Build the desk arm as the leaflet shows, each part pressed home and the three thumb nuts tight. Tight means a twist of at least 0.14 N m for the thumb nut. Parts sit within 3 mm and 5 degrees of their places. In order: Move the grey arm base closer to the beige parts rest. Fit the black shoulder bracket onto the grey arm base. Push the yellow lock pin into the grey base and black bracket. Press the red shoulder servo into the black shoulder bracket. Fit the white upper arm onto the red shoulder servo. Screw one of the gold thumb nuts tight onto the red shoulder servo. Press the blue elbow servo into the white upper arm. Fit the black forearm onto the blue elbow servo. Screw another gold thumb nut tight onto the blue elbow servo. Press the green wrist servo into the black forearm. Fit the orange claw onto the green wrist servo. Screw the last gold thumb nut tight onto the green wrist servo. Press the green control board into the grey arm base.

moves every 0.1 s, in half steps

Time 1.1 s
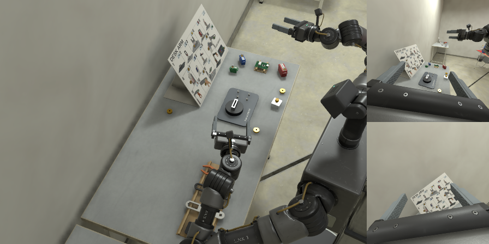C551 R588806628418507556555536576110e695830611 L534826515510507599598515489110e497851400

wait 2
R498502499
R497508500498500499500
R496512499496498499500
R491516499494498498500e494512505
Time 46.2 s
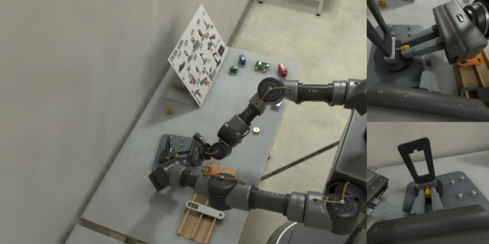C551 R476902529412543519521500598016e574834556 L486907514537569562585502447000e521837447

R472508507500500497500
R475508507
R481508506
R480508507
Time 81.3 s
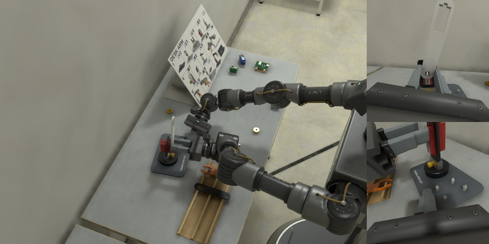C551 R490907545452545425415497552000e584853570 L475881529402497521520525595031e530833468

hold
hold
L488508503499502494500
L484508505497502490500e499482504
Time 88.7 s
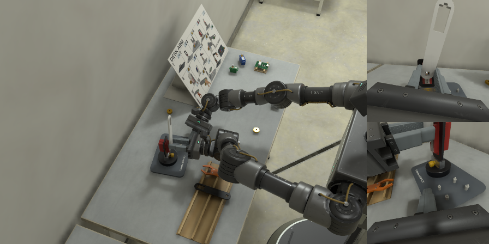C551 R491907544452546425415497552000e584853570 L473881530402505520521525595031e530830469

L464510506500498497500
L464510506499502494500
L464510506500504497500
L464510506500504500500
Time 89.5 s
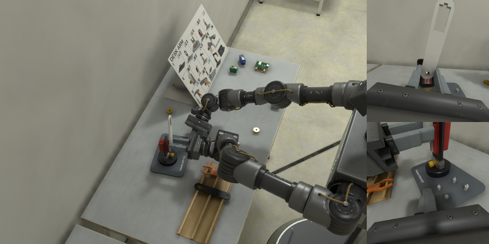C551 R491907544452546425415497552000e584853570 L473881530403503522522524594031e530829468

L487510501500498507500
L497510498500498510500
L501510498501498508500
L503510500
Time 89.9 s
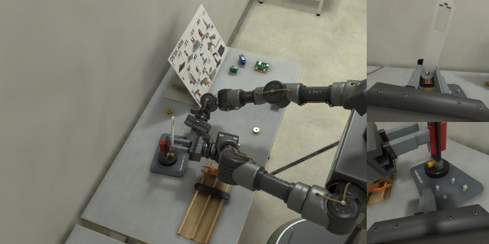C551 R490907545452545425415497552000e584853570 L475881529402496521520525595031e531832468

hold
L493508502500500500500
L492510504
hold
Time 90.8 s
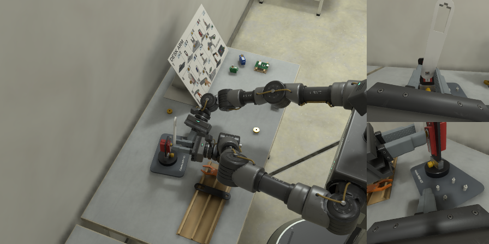C551 R490907545452545425415497552000e584853570 L477881529402497522520525595031e530834467

L513506499497500490500
L509506501
L502506504498500496500
hold
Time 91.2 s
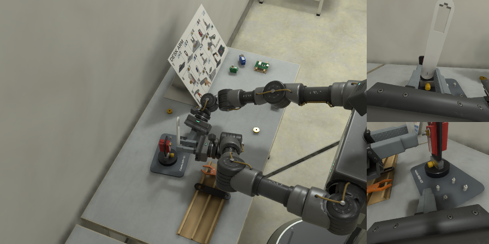C551 R490907545452545425415497552000e584853570 L481881528402502522522525594031e528835464

hold
hold
L492506501501500498500
hold
L492508504
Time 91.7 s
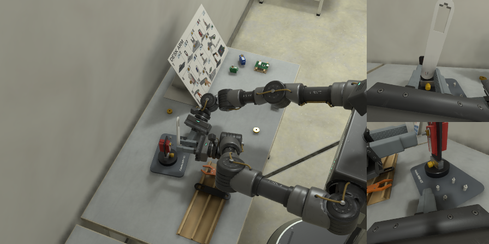C551 R490907545452545425415497552000e584853570 L481881528402502522522525594031e528835463

hold
hold
L484508505
L474508506e505482516
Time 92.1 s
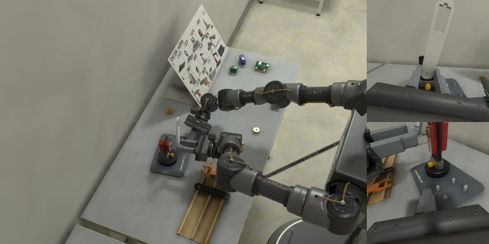C551 R490907545452545425415497552000e584853570 L480881528402502522522525594031e528835464

L465508507500500497500
L460506511
L463508510
L469508509
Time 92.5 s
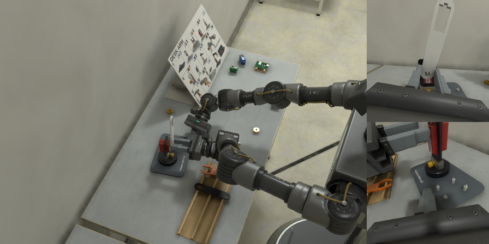C551 R490907545452545425415497552000e584853569 L475880529402502522522525594031e530830468

L471510509498500496500
L471510506
L474510506499500494500
L474510506
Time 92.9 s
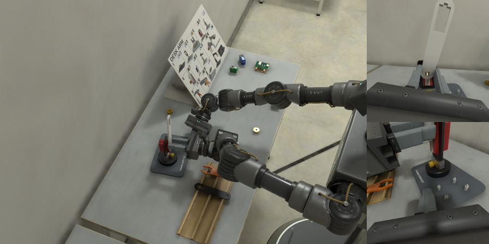C551 R491907544452546425415497552000e584854569 L472880530403504523523525594031e530828469

L476510505
L482512504500498503500
L493512502502498507500
L503512500503498510500
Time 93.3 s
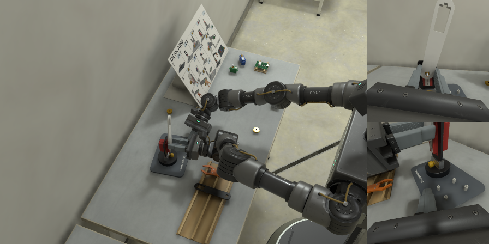C551 R490907545452545425415497552000e584853569 L472880530403502523523525594031e530828469

L507512498501498508500
L506512499501500506500
hold
L502510501
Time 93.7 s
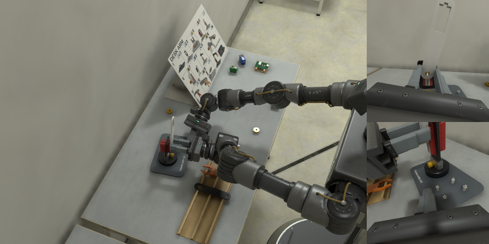C551 R490907545452545425415497552000e584853569 L474880530403496523522525594031e531831469

hold
hold
L493506502500500500500
hold
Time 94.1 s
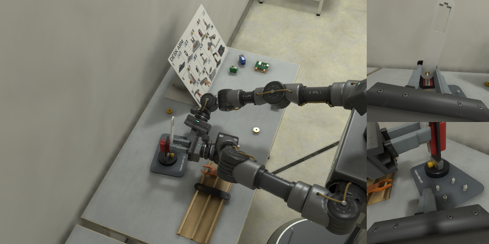C551 R490907545452545425415497552000e584853569 L474880530403496524522525594031e531830469

hold
hold
L493508502498500499500
hold
L493508502500500500500
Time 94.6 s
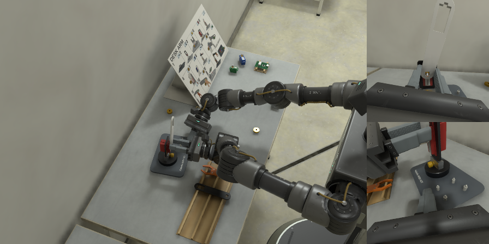C551 R490907545452545425415497552000e584853569 L474880530403496524522524594031e531830469

hold
L493508502500500500513
hold
hold
hold
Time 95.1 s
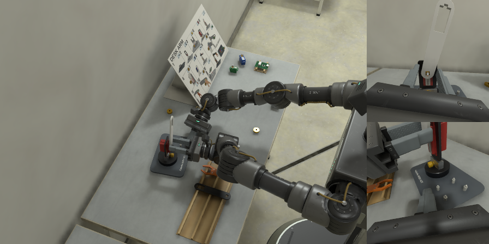C551 R490907545452545425415497552000e584853569 L474880529403496524522524594044e531830469

hold
R500536500503500492500 L507510500498498499500
R493514502498500499500 L530512497498496499500
R490494500500500500500 L538504498503500490500
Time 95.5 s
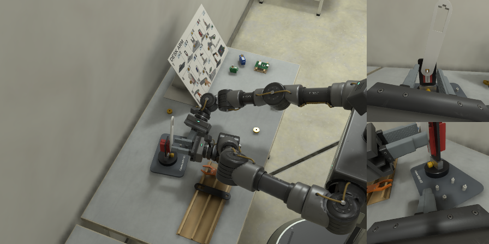C551 R489907545452543424415497552000e584855568 L477881529403496522521525595044e530834467

R493476500 L534482505512508477500
R494462508505510496500 L535448510517512470500
R493464520510524493540 L540420517518512469500
R506474529517532487540e519394583 L533412516514510473500
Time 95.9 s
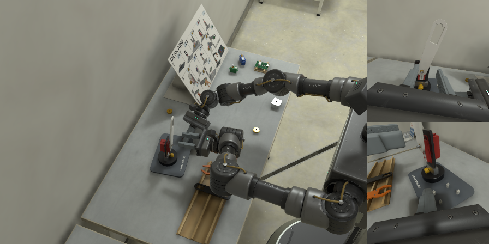C551 R487901547447547430419497559000e586842580 L485872531406514530531510594044e524831456

R528478533521532485540e530386581 L516418512507506483500e484520461
R547478534523530485533e535394570 L509424509503504492500e494530468
R574478531526524484500e546410566 L504416505e498530479
R604478524532514484500e558422567 L497400500501500506500e501522491
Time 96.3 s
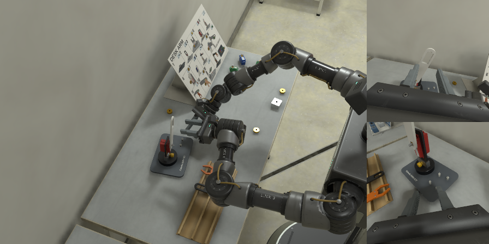C551 R495897554439561449433495574043e594819597 L488856533408521534535504594044e522837449

R622478520535504483500e557422554 L490390497498496513500e500500500
R627482516533496482500e553434543 L484388495493494520500e497474508
R629486513533486482500e548442533 L474392491488492526500
R629490510531478481500e544456527 L468406486487492528500
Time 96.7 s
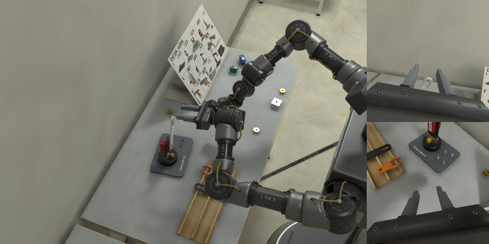C551 R522892558447579469433484573043e607804607 L484832532405512530531511594044e521833451

R630492508533470479500 L467422484488492526500e487420488
R630494508534460478500e529450508 L473444486489492522500e491434486
R631498511537444477500e524462505 L483468490492496514500e496456492
R625502515538430476500e512464497 L492488494e500482497
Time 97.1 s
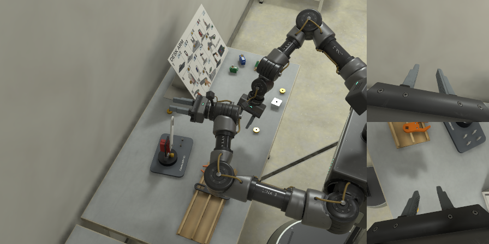C551 R553890560468593481412479542043e615795611 L478817529403497524522524594044e519819449

R604510517537420477500e495470486 L498500499499500502500e500496500
R574516517533414479500e480490483 Le500500500
R540524517527414480500 L500502500
R510530517520418483500
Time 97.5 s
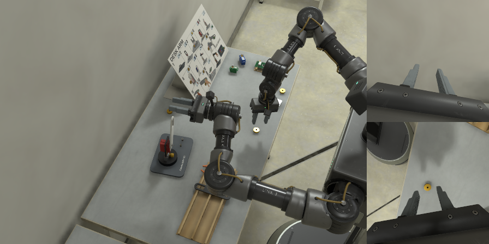C551 R570893565491599493403490478043e612791608 L478816529403496524522525594044e519818448

R491530513515432486500
R482524511509450491500
R485520507504468495500
R494516501
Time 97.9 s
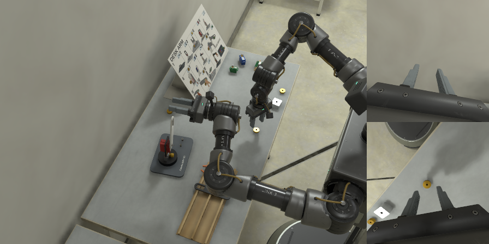C551 R568898567500600498419499441043e605793603 L477817529403496524522525594044e519818449

R500512500
R500508500502500501500
hold
hold
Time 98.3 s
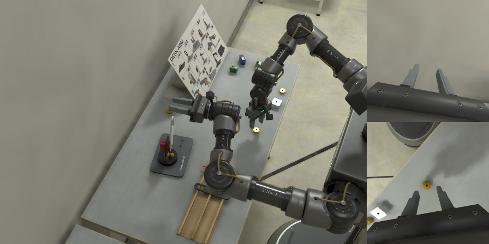C551 R568900567500600499420500440043e604794602 L478817529403496524522525594044e519818449

hold
hold
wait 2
R504498498
R507496498
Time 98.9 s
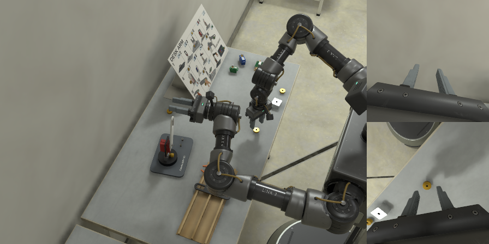C551 R568900567500600499420500440043e604794602 L478817529403496524522525594044e519818449

R507494498
hold
hold
hold
R500514500500508500500
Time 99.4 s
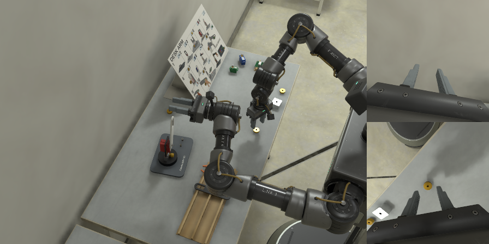C551 R569899567500600499420499440043e604794602 L478817529403496524522525594044e519818449

R500530500501516498500
R500544503501520498500
R502550501500518500500
R500540500502510501500
